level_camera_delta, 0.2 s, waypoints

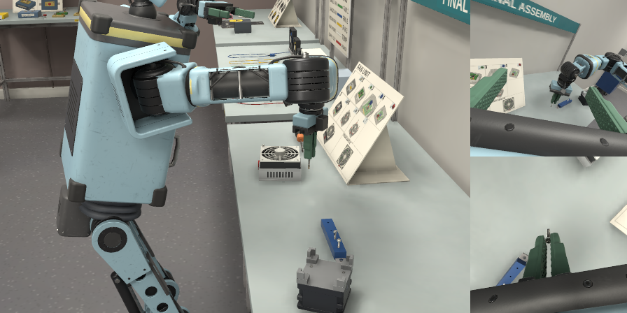R 188 616 1477, 0 100 0, 59 1 80, 8. L 3 296 1832, 75 7 -66, -65 -14 -75, 110. Base. Camera 756, -1 39 92, 100 2 0

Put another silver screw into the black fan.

R495496536501450500492 L500500500 B500500500
